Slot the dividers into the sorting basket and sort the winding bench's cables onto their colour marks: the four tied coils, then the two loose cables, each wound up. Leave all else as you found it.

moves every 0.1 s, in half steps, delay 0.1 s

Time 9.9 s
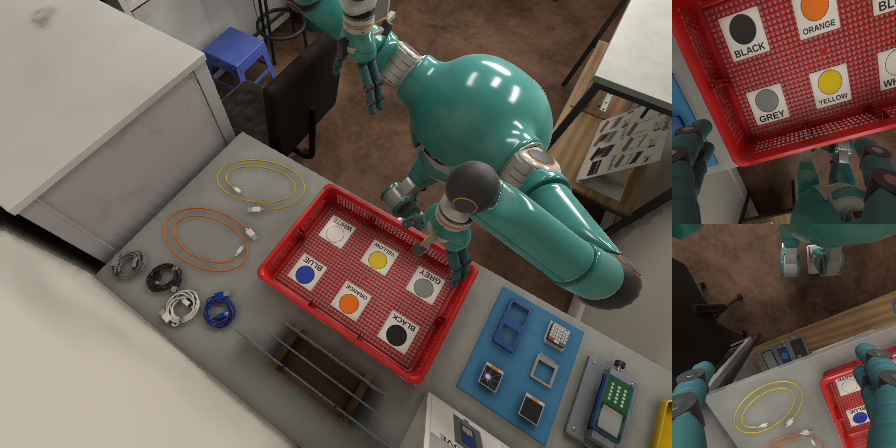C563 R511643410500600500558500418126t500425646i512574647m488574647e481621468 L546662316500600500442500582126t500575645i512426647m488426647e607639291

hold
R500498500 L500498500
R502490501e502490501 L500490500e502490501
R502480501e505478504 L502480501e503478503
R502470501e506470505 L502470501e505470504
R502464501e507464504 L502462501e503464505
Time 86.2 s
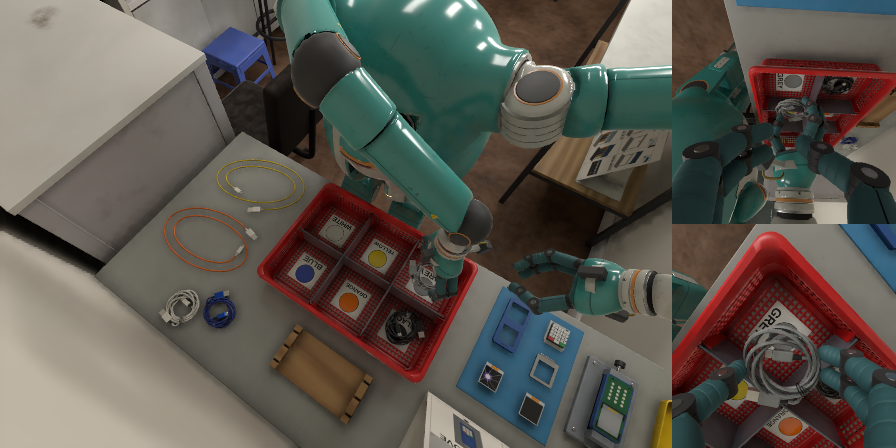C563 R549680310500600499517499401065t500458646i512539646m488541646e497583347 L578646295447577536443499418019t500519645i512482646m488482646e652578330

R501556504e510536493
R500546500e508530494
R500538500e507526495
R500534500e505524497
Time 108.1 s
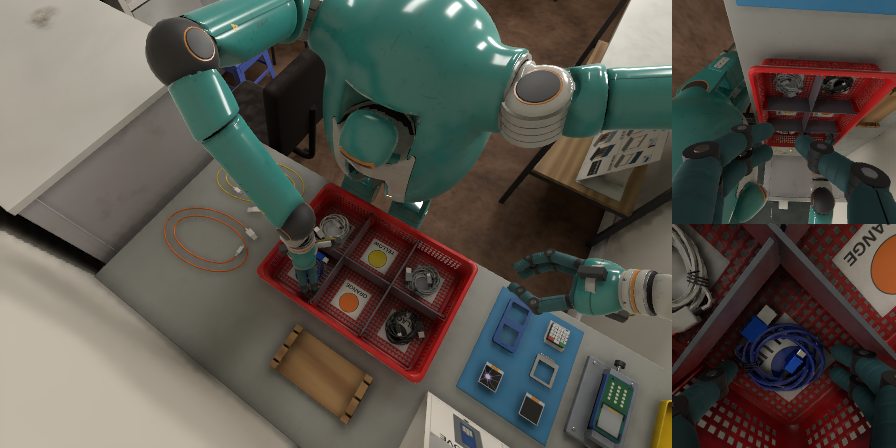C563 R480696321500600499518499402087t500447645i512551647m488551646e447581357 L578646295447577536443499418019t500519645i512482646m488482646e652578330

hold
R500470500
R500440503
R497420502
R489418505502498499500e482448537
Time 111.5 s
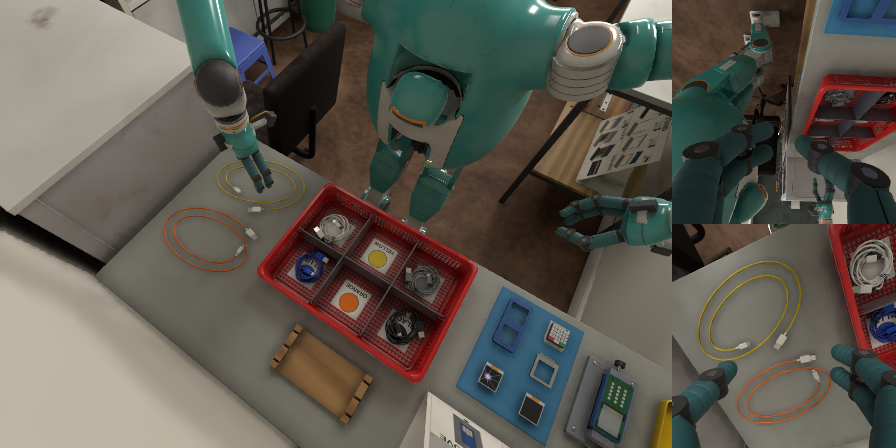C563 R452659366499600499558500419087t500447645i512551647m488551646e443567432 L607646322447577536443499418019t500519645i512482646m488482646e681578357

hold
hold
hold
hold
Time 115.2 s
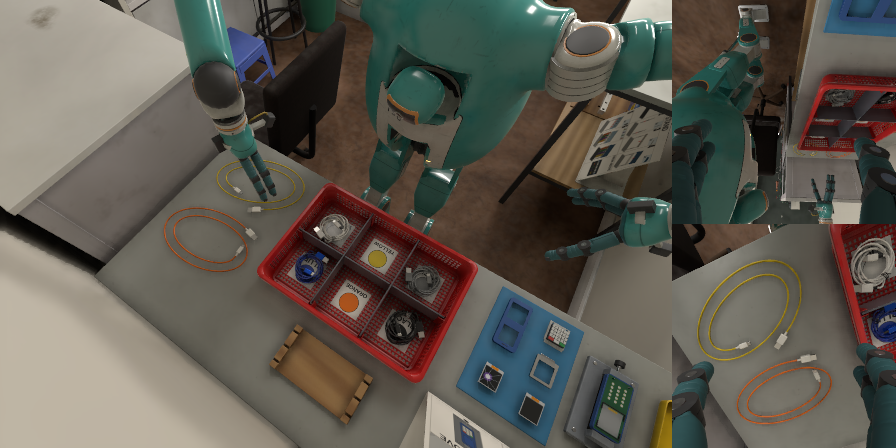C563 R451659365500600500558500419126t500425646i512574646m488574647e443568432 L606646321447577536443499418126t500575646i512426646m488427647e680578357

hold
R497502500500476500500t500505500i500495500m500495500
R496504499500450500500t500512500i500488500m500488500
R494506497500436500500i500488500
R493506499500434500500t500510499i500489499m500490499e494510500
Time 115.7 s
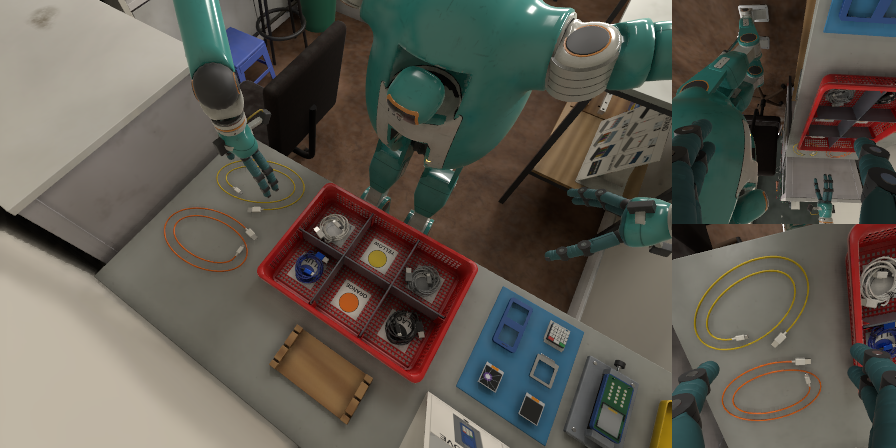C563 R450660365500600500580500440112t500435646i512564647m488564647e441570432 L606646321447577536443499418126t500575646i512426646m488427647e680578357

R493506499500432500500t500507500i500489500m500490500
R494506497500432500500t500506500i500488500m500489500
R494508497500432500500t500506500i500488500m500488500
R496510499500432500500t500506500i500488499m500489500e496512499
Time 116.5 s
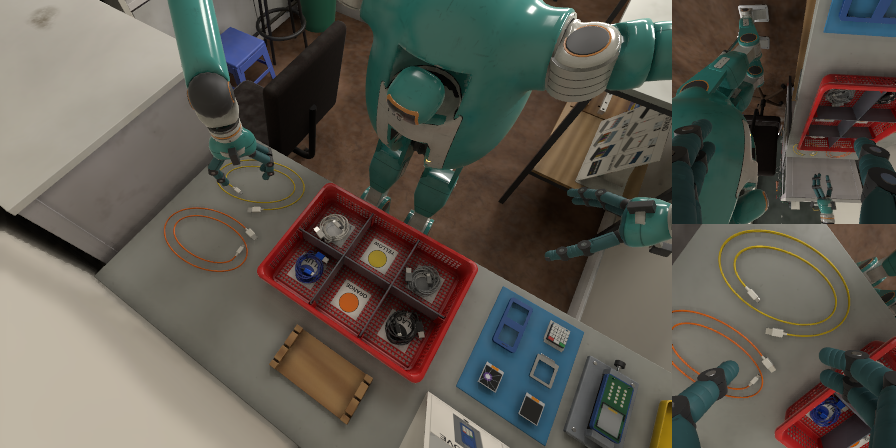C563 R448663364501600501595499530070t500450645i512537638m488538640e439575432 L606646321447577536443499418126t500575646i512426646m488427647e680578357

R494510497503432497500t500509493i500489495m500489493e497514492
R496512499503432497500t500509489i500490498m500490497e497516489
R494514497504432496500t500512487i500494499m500494499e497516489
R494512494504432496500t500511490i500494499m500494499e499514487
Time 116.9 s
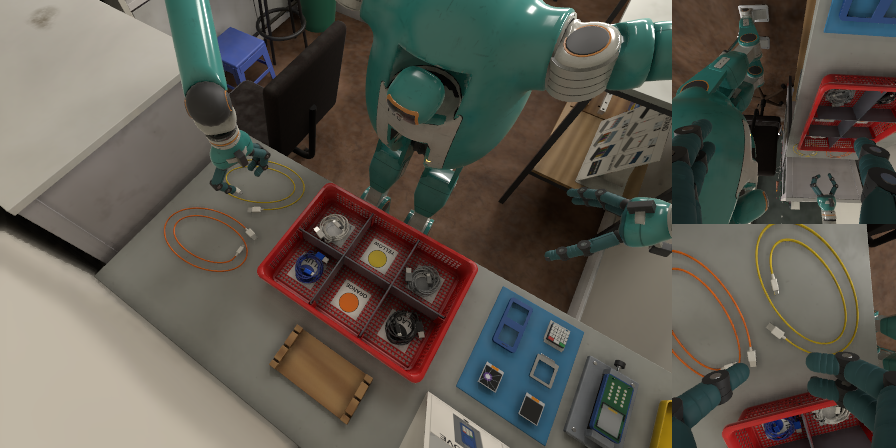C563 R446666364502600504564495577043t500464635i512523631m488525631e438579430 L606646321447577536443499418126t500575646i512426646m488427647e680578357

R494518497506432497500t500509495m500495500e499518484
R494522497504432499500t500507498m500496500e499518484
R493530496503432497500t500505500i500499500e497522483
R494546497504436496500t500504500m500501500e497530480
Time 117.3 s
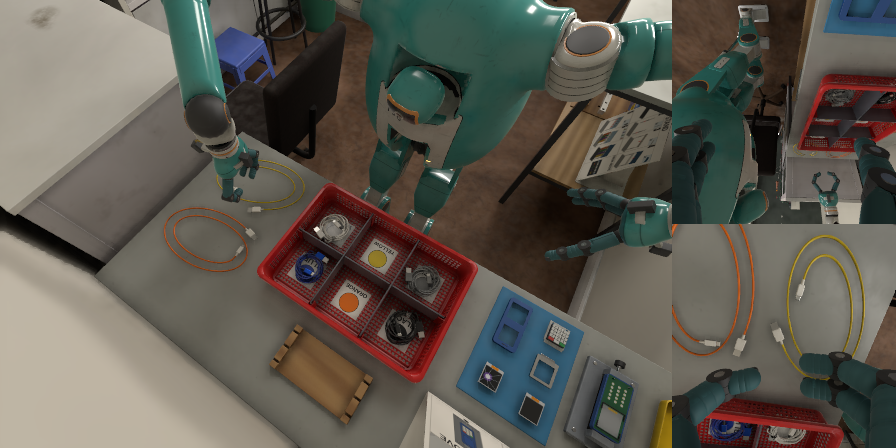C563 R445670363501600508525492596030t500473630i512520630m488520631e438582427 L606646321447577536443499418126t500575646i512426646m488427647e680578357

R494570500504454499500t500505499i500498499m500499499e497540477
R496584499501476499500t500503500i500500501m500499500e499544476
R499580501500490500500t500502499i500498499m500497499
R500556500t500505497i500495498m500495498
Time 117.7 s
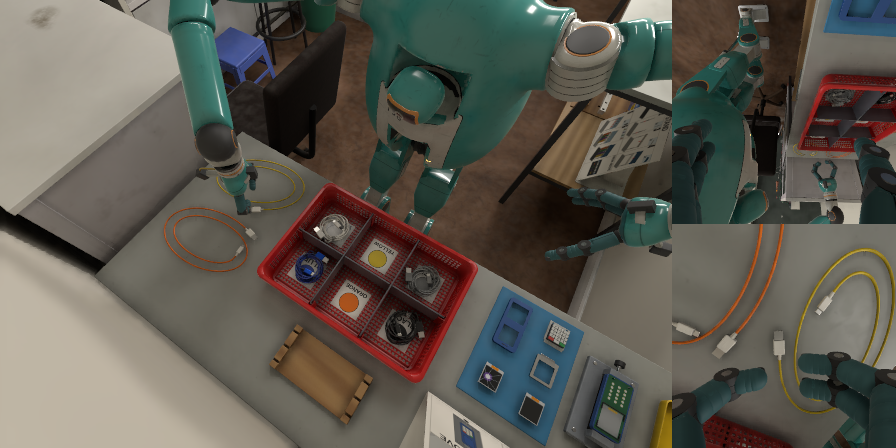C563 R444685363501599511496489599025t500478629i512520630m488520630e437590422 L606646321447577536443499418126t500575646i512426646m488427647e680578357

R501528499t500501500i500501500m500501500
Ri500502501m500502501
hold
hold
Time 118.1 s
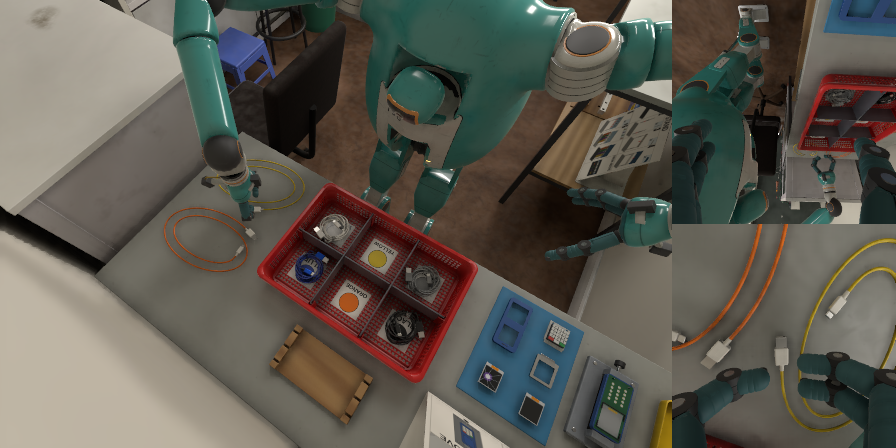C563 R444691363500599510496490599023t500479629i512519630m488519630e437594420 L606646321447577536443499418126t500575646i512426646m488427647e680578357

R500520500494504500500
R503538500492508500500
R503542503494508500500
R500532500494504500500
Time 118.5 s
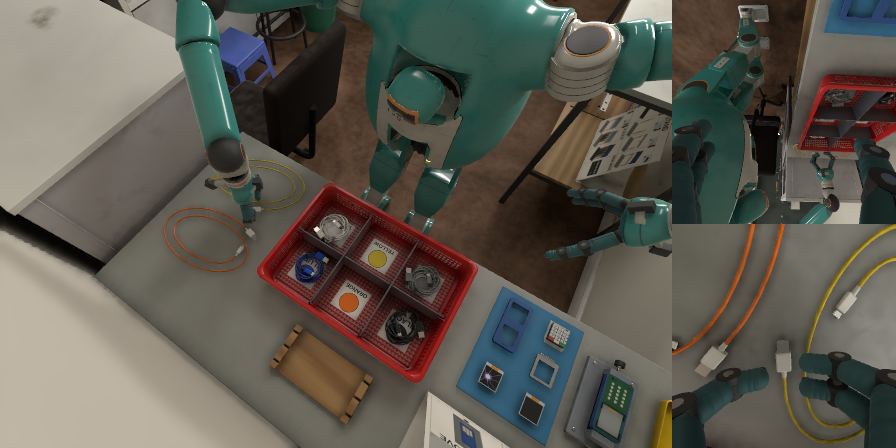C563 R445696363500600507499493600024t500479629i512520631m488520631e437596421 L606646321447577536443499418126t500575646i512426646m488427647e680578356

R500526500497502500500
R501520501
R501512501
hold
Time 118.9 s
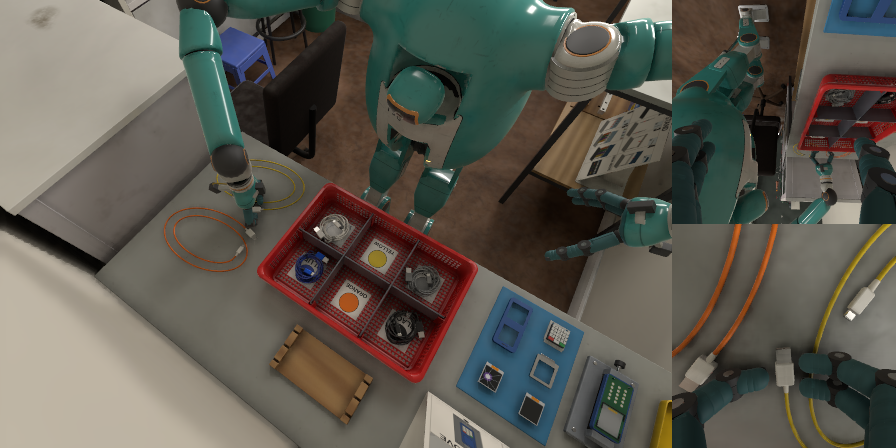C563 R445701363500600505501495600024t500479629i512520631m488520631e436600420 L606646321447577536443499418126t500575646i512426646m488427647e680578357

hold
Rt500504500i500496500m500496500
Rt500505500i500495500m500495500
Ri500495500
Rt500503500i500495500m500495500
Rt500502500i500495500m500495500
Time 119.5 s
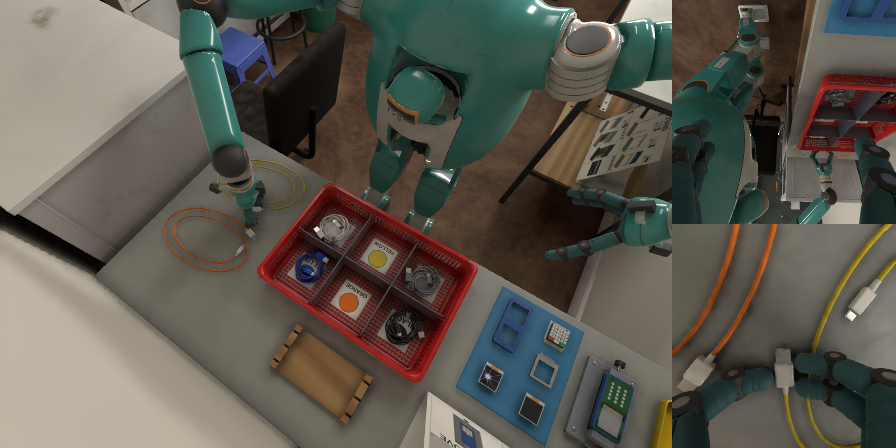C563 R445701363500600505501495600015t500484629i512516631m488516630e436600420 L606646321447577536443499418126t500575646i512426646m488427647e680578357

Rt500503500i500495500m500495500
Rt500499500i500499500m500499500
R499504499t500501499i500498499m500498499
Rt500504498i500496498m500496498
R500504500t500506497i500495497m500495498
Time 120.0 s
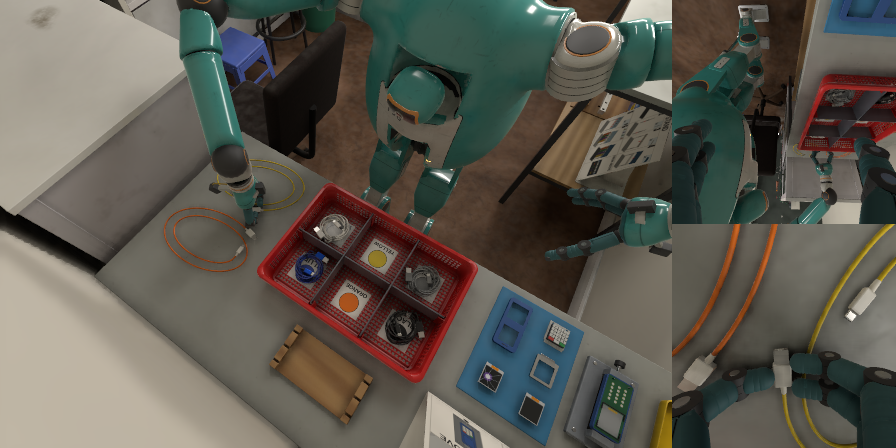C563 R445701363500600505501495600011t500484629i512512631m488513630e436600420 L606646321447577536443499418126t500575646i512426646m488427647e680578357

hold
hold
R500504500
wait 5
R500488500500506500500t500504498 L470502501503500506500t500491500i500509501m500508500
R499470501499514501500i500496499m500496499 L438504500508500511500t500488499i500513500m500511499
R497456500499536501500m500497499 L411508501513500518500i500512500m500511499
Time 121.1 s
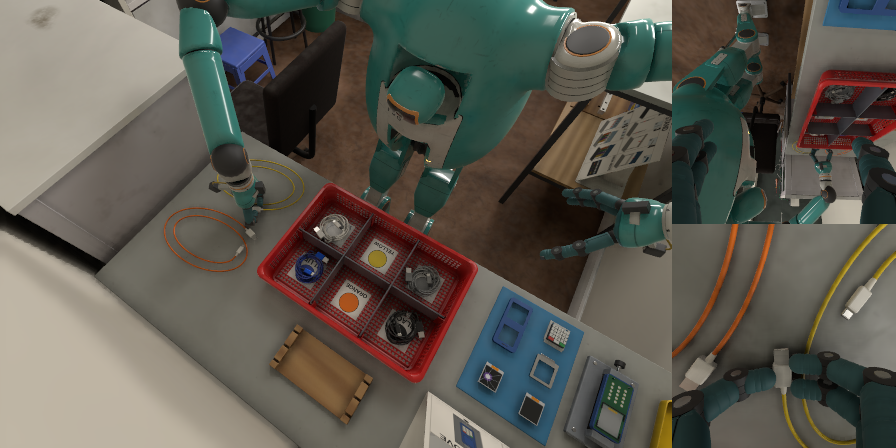C563 R445699363500600505504495600010t500485629i512512630m488512630e436600421 L602646321445575537443499418123t500571647i512430647m488431647e680579355

R499454499499560501500t500503499i500497499 L397510501515500521500t500492499i500510499m500510499
R501458499499570501500e500470511 L393510502515500521500t500493500i500511500m500512500
R500458500499572501500e501468510 L394510501514498523500t500493500i500510500m500506500
R499458501499574501500t500503498e501468513 L394512501515498524500t500494500i500505500m500506500
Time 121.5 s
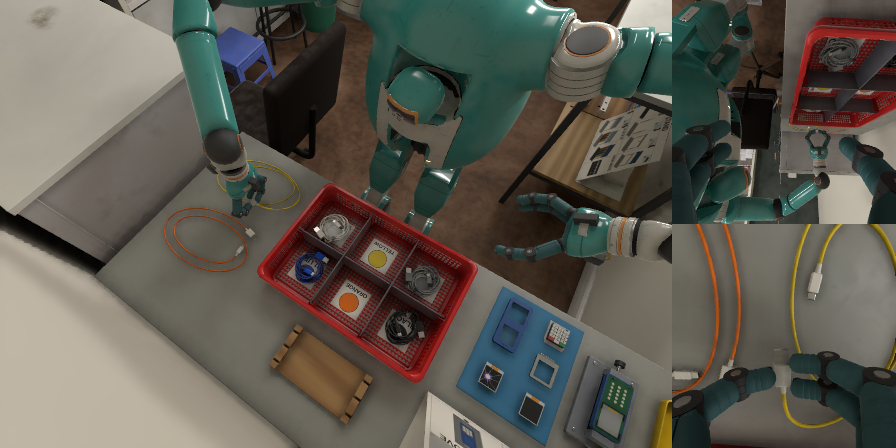C563 R445689363501600503551497586011t500485629i512512631m488512630e436592424 L577648322434559546443500418095t500558646i512446647m488446647e671584335

R497458503499572501500e503470514 L393512502515500524500t500493500i500503500m500504500
R500460500500572500500 L388514504514500523500t500502500i500502500m500504500
R501456496500572500500t500504498i500496498 L388514504514498523500t500501500i500501500m500502500
R501456496501574499500 L390514502517498523500t500498500
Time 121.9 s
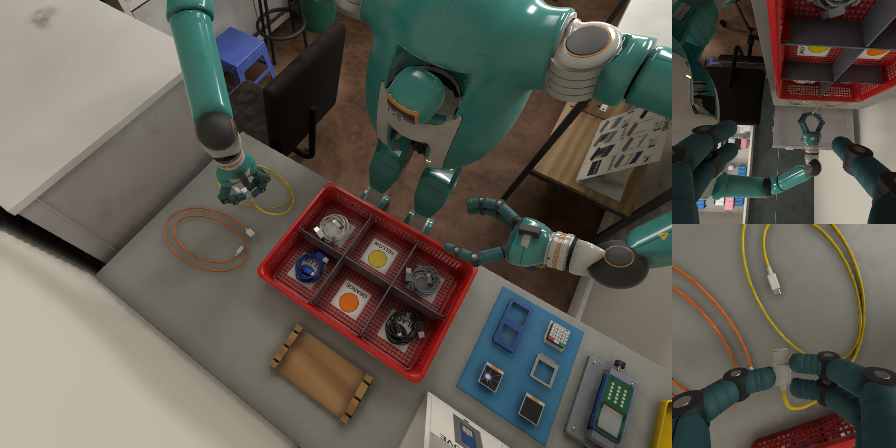C563 R445681363502600502585498553010t500485629i512512631m488512630e436587427 L556650323426544551443500418089t500555646i512449647m488449646e661590323

R501452493503572497500e506472503 L393510502515500524500i500503500m500503500
R504450490506572494500e508472497 L391512504514500523500t500496500i500501500m500500501e422560447
R506450489507572490500e508478497 L391512504514498523500t500497500i500502500m500502500e418566454
R507446484509570486500e509482494 L390510502515498524500t500499500i500499500m500499500e417574464
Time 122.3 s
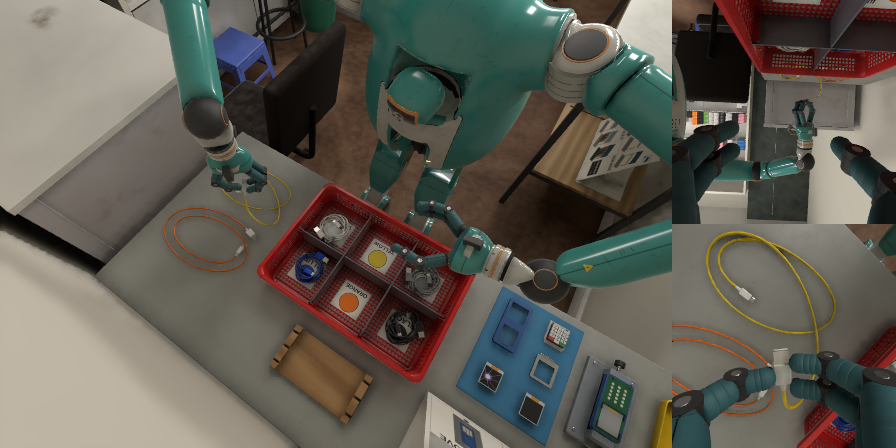C563 R446669361507600503600493495010t500485629i512512631m488512630e438581428 L529652324420522556442500418084t500552646i512451647m488450647e640605307

R509444480511570480500e509486492 L388512501517498523500
R513440473511566475500e507492487 L390512500515498524500
R516438468513564470500e507496484 L391510501515498524500
R516440468514562466500e506502483 L395512505515498521500
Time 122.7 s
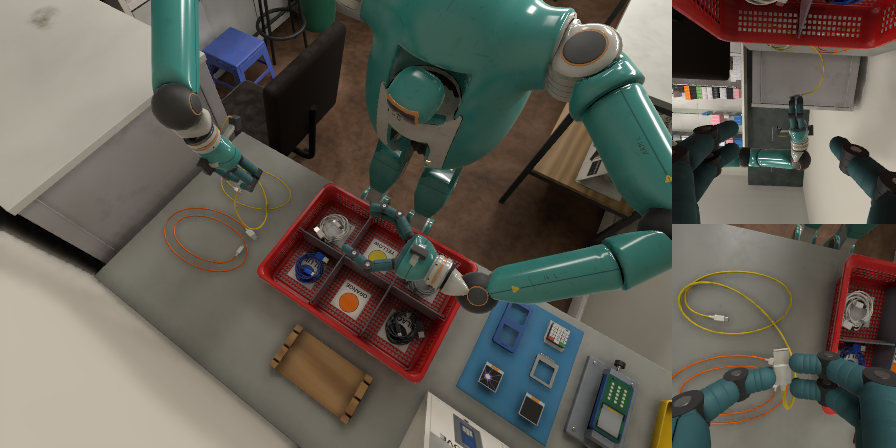C563 R449656356526596503582479447010t500485629i512512631m488512630e440579425 L505655324418502557443500418084t500552646i512450647m488450647e620623303

R516434468514560463500e504502487 L401510505514498520500
R519434468514560463500 L422508504511498517500
R519436468514560463500e496514501 L443508503507498513500
R520432466511560463500e487526513 L472502500
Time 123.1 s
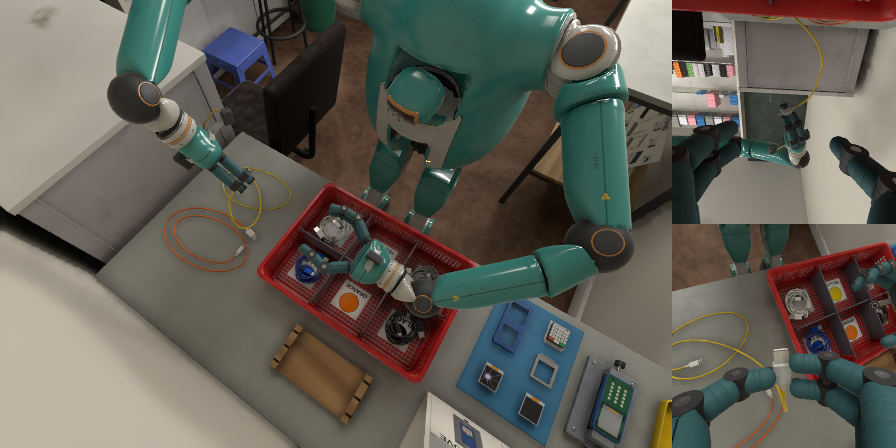C563 R453642348551586495543470415010t500485629i512512631m488512630e440580423 L488656325419487557443500418084t500552646i512450647m488450647e603635306

R517434466511562463500e484532518 L492502500
R516436468514562463500e484532524
R517436469514560463500e484528527
R517440469514560463500e484526532
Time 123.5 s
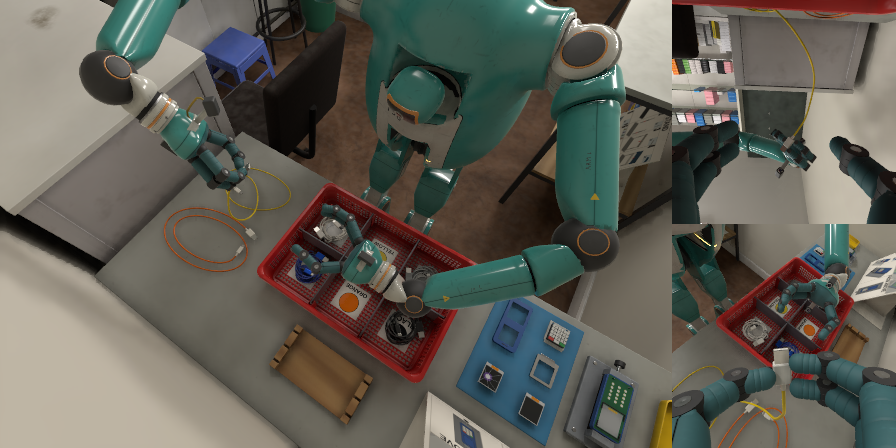C563 R457629341565573478499472404010t500485629i512512631m488512630e437585426 L487656325419486556443499418084t500552646i512450647m488450647e602636306

R517438469511560463500e484522535
R516446473511552469500e489520531
R514460480509540475500e490518524
R510478487503522486500e496512516
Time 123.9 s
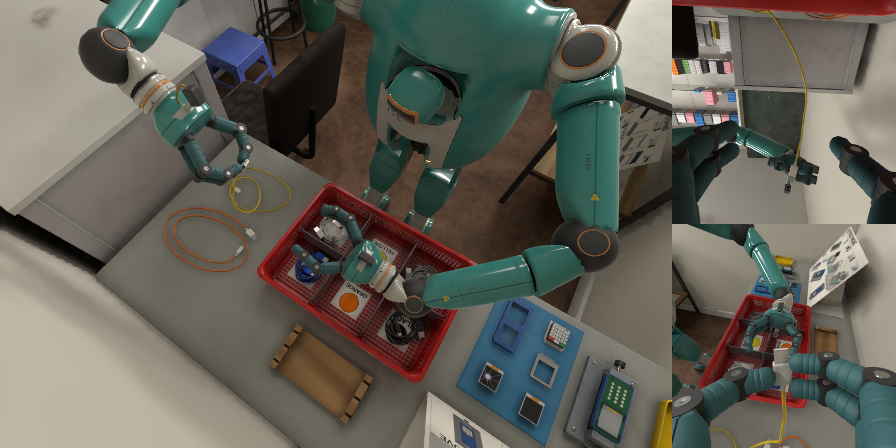C563 R460616335568560457456486411010t500485629i512512631m488512630e434589432 L487656325418486556443499418084t500552646i512450647m488450647e602636306

R504494496501508496500
hold
hold
hold
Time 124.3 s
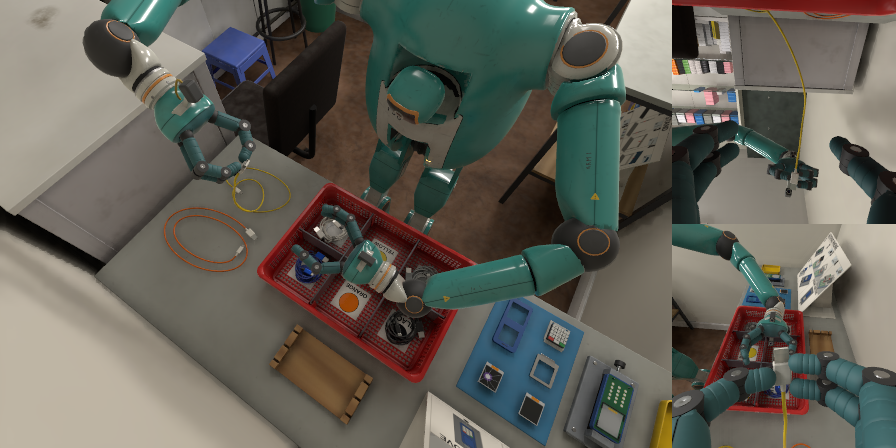C563 R461614334567558453450489414010t500485629i512512631m488512630e434590434 L487656325418486556443499418084t500552646i512450647m488450647e602636307

hold
R500500500 L499498499
hold
L500498500
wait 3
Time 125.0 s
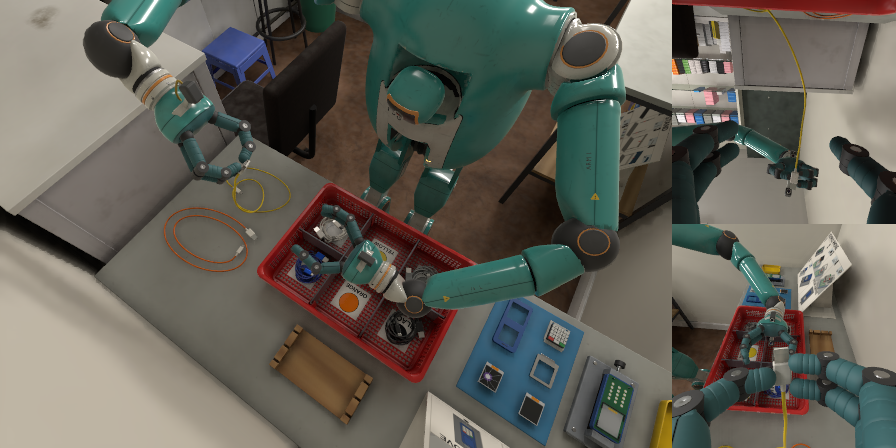C563 R461614334567558453450489414010t500485629i512512631m488512630e434591434 L487656325418486556443499418084t500552646i512450647m488450647e602636306

L472502506t500495500i500505500m500505500
L441502514
L414500521m500505500
L402500521t500497500i500505497m500505497
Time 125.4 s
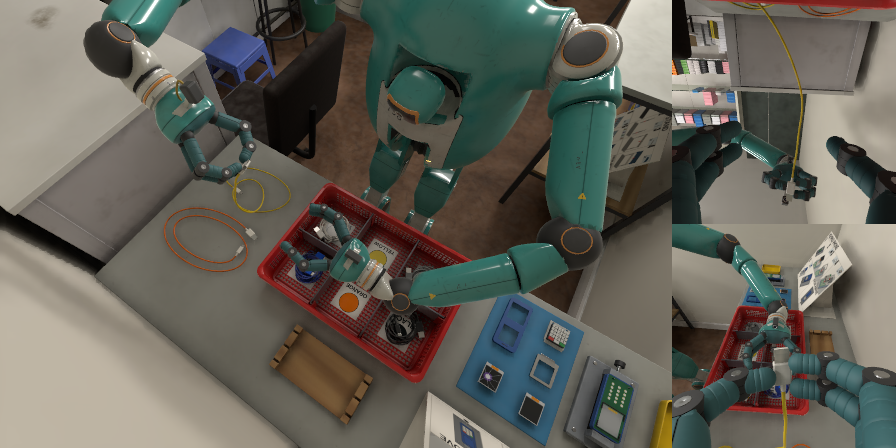C563 R461614334567558453450489414010t500485629i512512631m488512630e434591434 L476656328419486556443499418076t500547646i512454647m488454647e592637309

L401500528i500505496m500505496
L407500531i500506494m500506494
L412498536t500497498i500505493m500505493
L419494544t500497496i500504493m500504493
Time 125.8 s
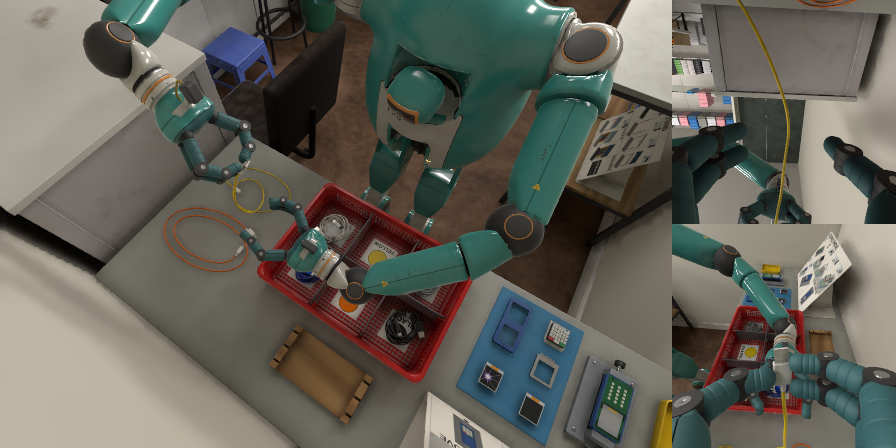C563 R461614334567558453450489414010t500485629i512512631m488512630e434591434 L458656333419486557443499418068t500546646i512461642m488461642e576639315

L426490548t500495494i500504493m500504493
L432486545t500495493i500504493m500504493
L445490538t500495493i500505494m500504494
L459492530t500496494i500505496m500505496
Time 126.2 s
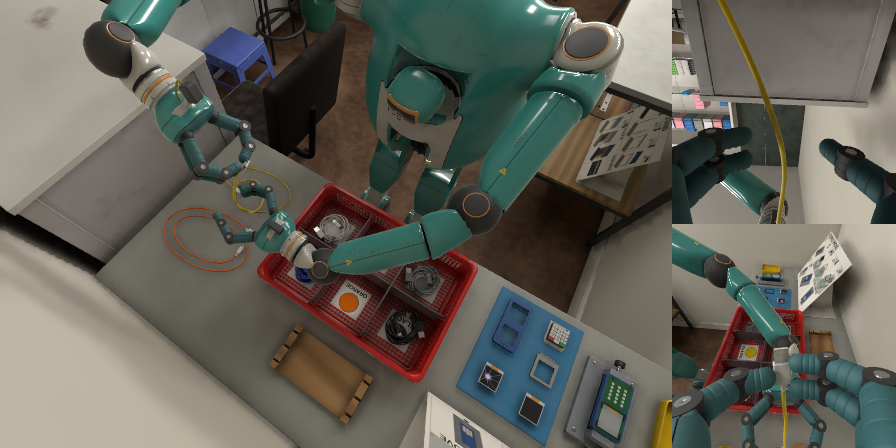C563 R461614334567558453450489414010t500485629i512512631m488512630e434591434 L442654343419486557443499418056t500539639i512466633m488467633e560638325

L479498515t500497495i500505499m500505499
L494500506t500497495i500505500
L504500504t500496495i500505500m500505500e504496490
L507500507t500496497i500505500m500505500e509496486
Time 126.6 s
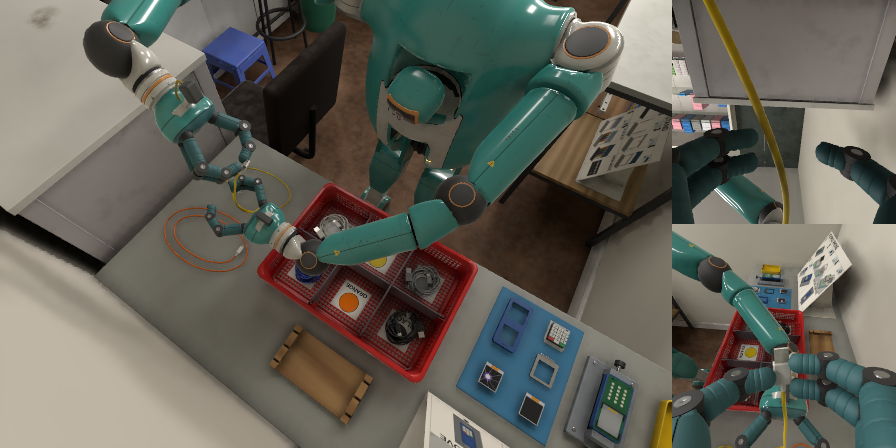C563 R461614334567558453450489414010t500485629i512512631m488512630e434591434 L439653346419486556443500418046t500535632i512472631m488472631e555638330

L507498510t500496499i500505500m500505500e511500486
L507500516t500496500i500505500m500505500e513504487
L507500516i500505500m500505500e513506490
L508500514t500494500i500505500m500505500e513506490
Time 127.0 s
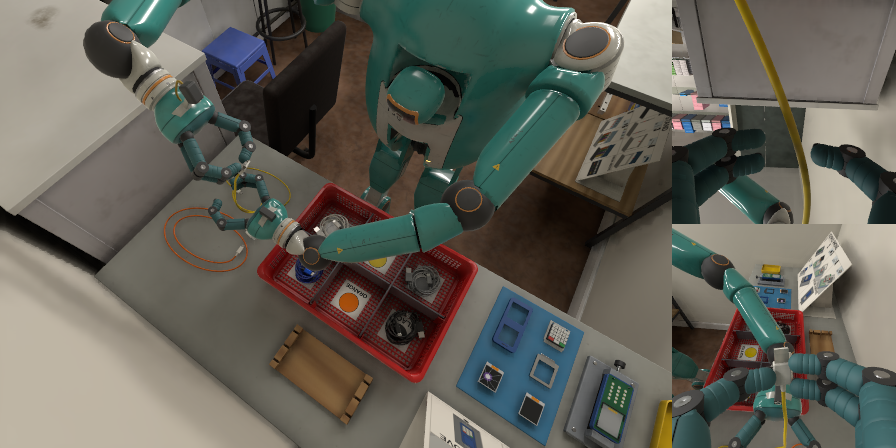C563 R461614334567558453450489414010t500485629i512512631m488512630e434591434 L440653349418486556443499418036t500530630i512478631m488477631e557638327

L507500513t500494500i500505500m500505500
L506502509i500505500m500505500
Lt500495500i500505500m500505500
Lt500496500i500505500m500505500
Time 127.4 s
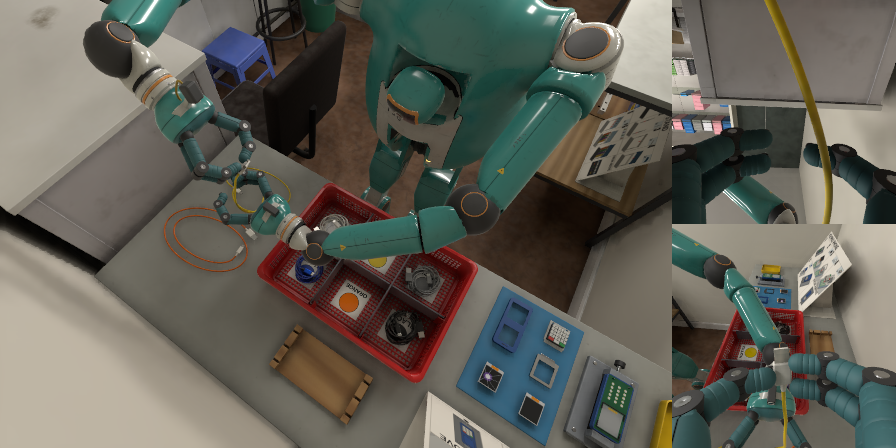C563 R461614334567558453450489414010t500485629i512512631m488512630e434591434 L441653351418486556443499418023t500524630i512484631m488483631e560639326

Lt500495500i500505500m500505500
Lt500495500i500505500m500505500
Lt500495500i500505500m500505500
Lt500495500i500505500m500505500
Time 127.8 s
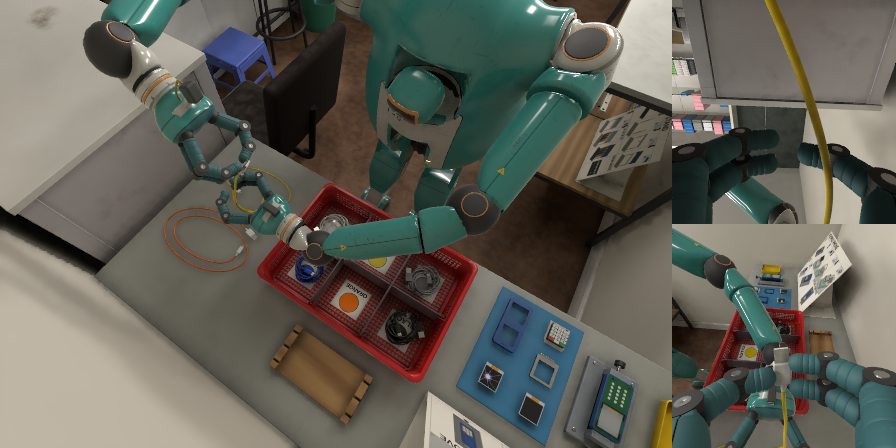C563 R461614334567558453450489414010t500485629i512512631m488512630e434591434 L441653351418486556443499418013t500519630i512489631m488488631e560639326

Lt500495500i500505500m500505500
Ri500497499m500498499 Lt500495500i500505500m500505500
Lt500495500m500504500
Rt500504497 Lt500495499
